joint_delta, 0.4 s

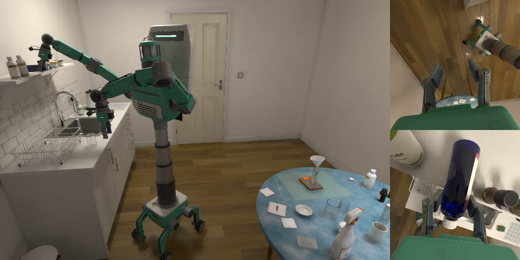R joints 154 56 54 50 93 101 16, 475 -726 782, 35 -23 -91, -55 -84 0, 46. L joints 134 19 52 97 -49 -70 -170, 490 126 509, 0 0 -100, -72 -69 0, 56. Torso joints 492. Base. Camera 1022 1211 1010, -70 -60 -40, -65 76 -1

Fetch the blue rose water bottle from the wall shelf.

R494474503457505506479491 L500500500501500500500500 B500500500
